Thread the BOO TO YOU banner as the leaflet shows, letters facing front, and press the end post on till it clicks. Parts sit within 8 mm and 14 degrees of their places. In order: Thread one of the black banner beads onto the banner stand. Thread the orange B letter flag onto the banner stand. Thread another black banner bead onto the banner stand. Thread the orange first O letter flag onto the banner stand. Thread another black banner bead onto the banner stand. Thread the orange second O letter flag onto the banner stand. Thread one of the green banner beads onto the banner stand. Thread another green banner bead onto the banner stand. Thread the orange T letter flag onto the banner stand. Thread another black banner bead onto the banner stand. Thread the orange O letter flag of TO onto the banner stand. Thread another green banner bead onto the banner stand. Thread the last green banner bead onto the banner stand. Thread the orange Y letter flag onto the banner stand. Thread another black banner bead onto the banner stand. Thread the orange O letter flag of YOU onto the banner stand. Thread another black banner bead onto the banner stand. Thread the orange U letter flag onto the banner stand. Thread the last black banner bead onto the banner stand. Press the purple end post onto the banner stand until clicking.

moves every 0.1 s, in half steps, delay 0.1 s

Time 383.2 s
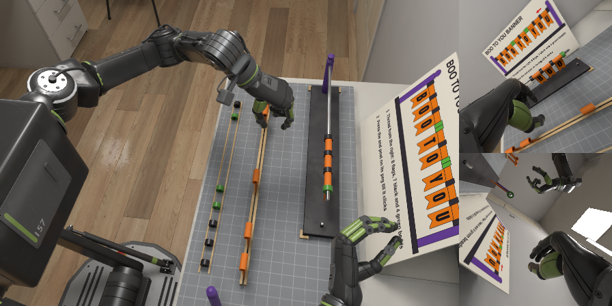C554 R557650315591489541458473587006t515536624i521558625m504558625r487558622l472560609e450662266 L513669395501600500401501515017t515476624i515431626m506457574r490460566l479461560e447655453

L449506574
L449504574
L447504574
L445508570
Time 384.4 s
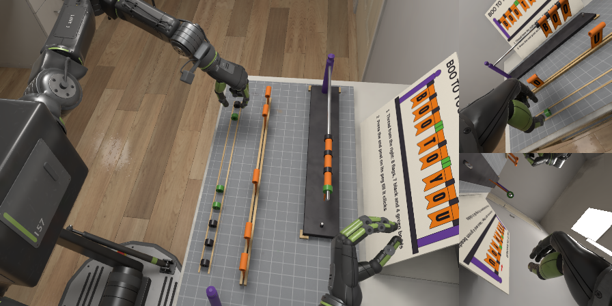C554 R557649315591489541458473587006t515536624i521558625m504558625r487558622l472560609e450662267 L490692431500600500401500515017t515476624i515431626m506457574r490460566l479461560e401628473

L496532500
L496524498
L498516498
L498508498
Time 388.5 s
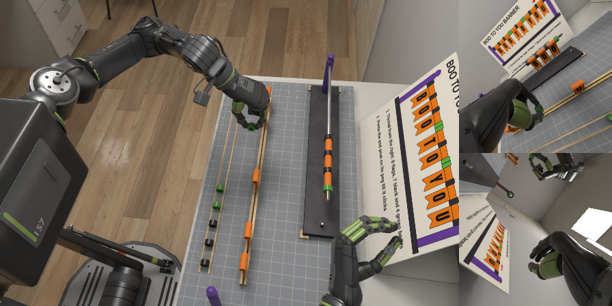C554 R557649315591489541458473587006t515536624i521558625m504558625r487558622l472560609e450662266 L503676397500600500401500515006t516469624i516441626m507455563r490457556l478458551e438656459

L531494413
L531494413
L531494415
L531494415
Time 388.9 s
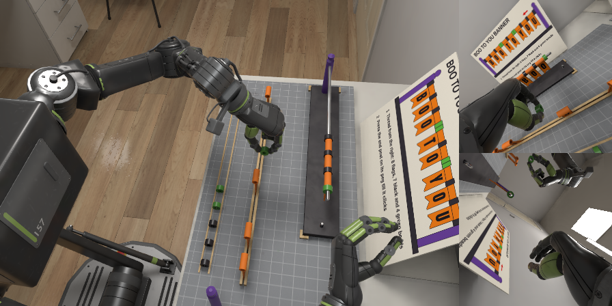C554 R557649315591489541458473587006t515536624i521558625m504558625r487558622l472560609e450662266 L510675378500600500401500515006t516469624i516441626m507455563r490457556l478458551e454660443

L529496415e547494426
L529498413
L531496413
L537496419
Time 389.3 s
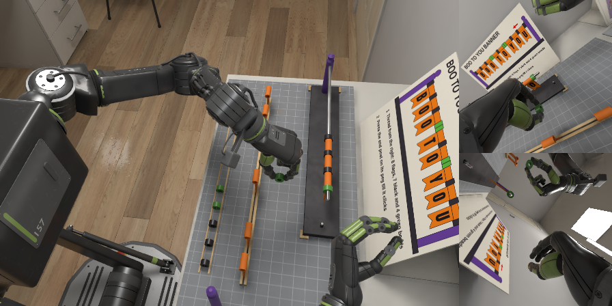C554 R557649315591488541458473587006t515536624i521558625m504558625r487558622l472560609e450662266 L517674359500600500401500515006t516469624i516441626m507455563r490457556l478458551e465660426

L545500430
L552500446
L555500466
L555500482
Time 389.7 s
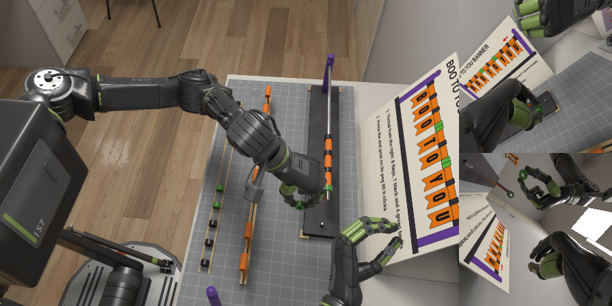C554 R557649315591488541458473587006t515536624i521558625m504558625r487558622l472560609e450662266 L528675344499600500401499515006t516469624i516441626m507455563r490457556l478458551e470657410

L548502494
L536500505
L521498517
L509496518
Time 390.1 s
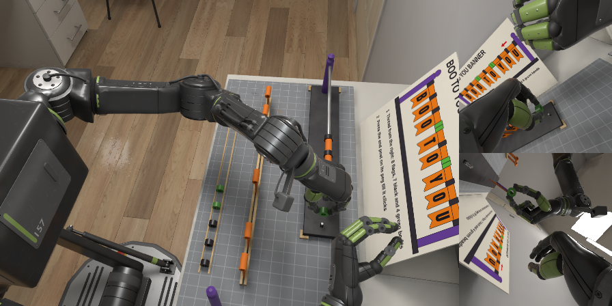C554 R557649315591488541458473587006t515536625i521558625m504558625r487558622l472560609e450662266 L538675341499600500401499515006t516469624i516441626m507455563r490457556l478458551e472654403

L501496514
L498498508
hold
hold
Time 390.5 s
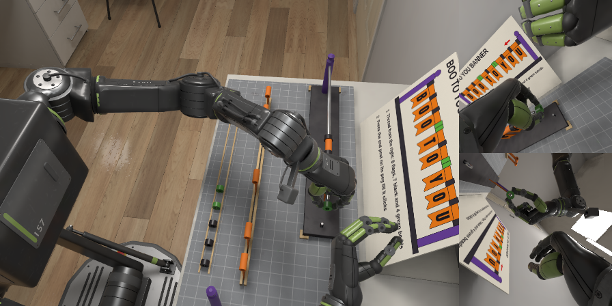C554 R557649315591488541458473587006t515536624i521558625m504558625r487558622l472560609e450662266 L540675344500600500401500515006t516469624i516441626m507455563r490457556l478458551e472654405

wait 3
L498498502
hold
L496498502
hold
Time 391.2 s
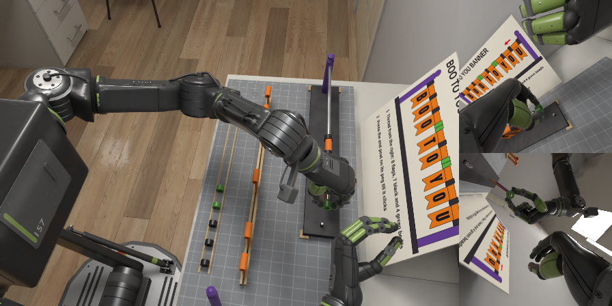C554 R557649315591488541458473587006t515536624i521558625m504558625r487558622l472560609e450662266 L540675344500600500401500515006t516469624i516441626m507455563r490457556l478458551e472655405

hold
L498496500
L500494502
L500496504
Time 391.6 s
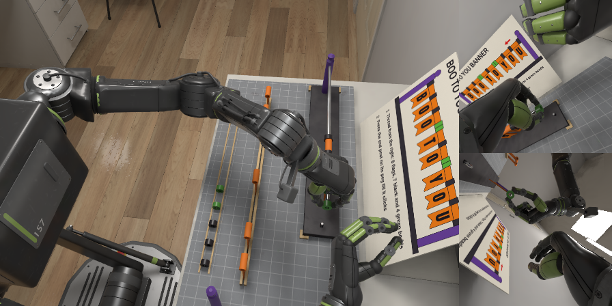C554 R557649315591488541458473587006t515536624i521558625m504558625r487558622l472560609e450662266 L540675345500600500401500515006t516469624i516441626m507455563r490457556l478458551e472655405

L498498506t502489497
L498498506
L498496506
L498498506
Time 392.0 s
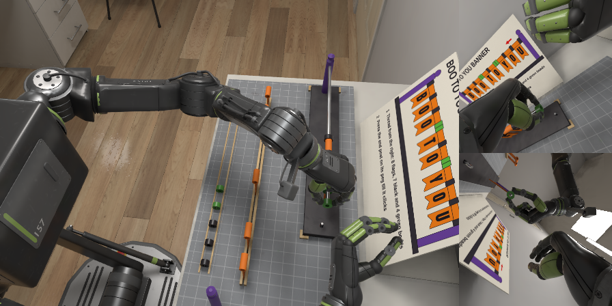C554 R557649315591488541458473587006t515536624i521558625m504558625r487558622l472560609e450662266 L540675346500600500401500515006t516469624i516441626m507455563r490457556l478458551e471655406

L498498508
L500498508
L500496506
L498498510
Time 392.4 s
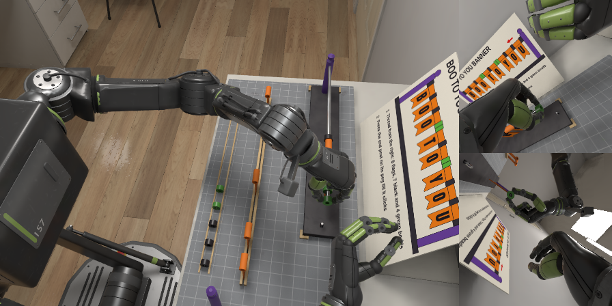C554 R557649315591488541458473587006t515536625i521558625m504558625r487558622l472560609e450662266 L540675347500600500401500515006t516469624i516441626m507455563r490457556l478458551e471655407

L499498514
L499498518
L499496520e497494516
L499498518
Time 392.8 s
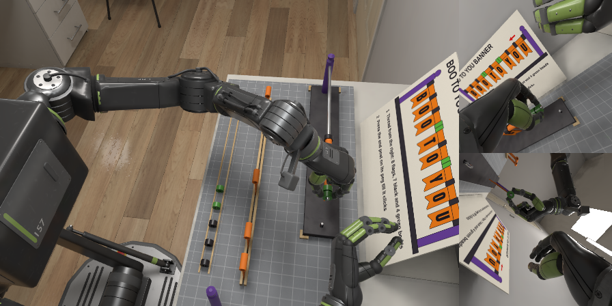C554 R557649315591488541458473587006t515536624i521558625m504558625r487558622l472560609e450662266 L541675351500600500401500515006t516469624i516441626m507455563r490457556l478458551e471655409

L500498512
L500498508
L500496506
L498498504
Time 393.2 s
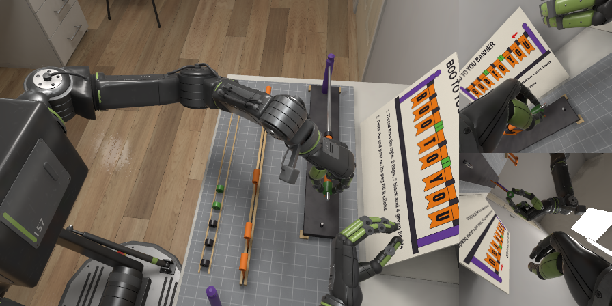C554 R557649315591488541458473587006t515536624i521558625m504558625r487558622l472560609e450662266 L541675353500600500401500515006t516469624i516441626m507455563r489456555l478458551e470654412

hold
hold
hold
Lt501494499i501506499
Lt500499500i500501500
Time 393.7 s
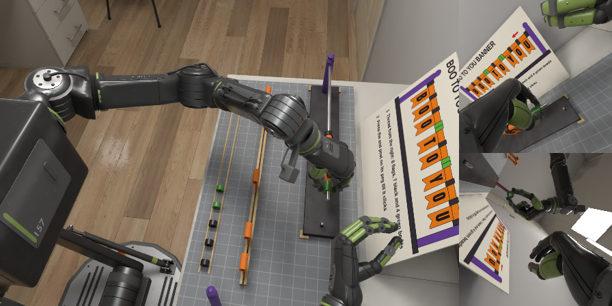C554 R557649315591488541458473587006t515536624i521558625m504558625r487558622l472560609e450662266 L541675354500600500401500515006t516469624i516441626m507455563r489456555l478458551e470654412

Lt500502500i500498500
Lt500504500i500496500
Lt500506500i500492499m500501503r500501502l500501501
Lt499505500i499493499m500501506r501503504l500502505
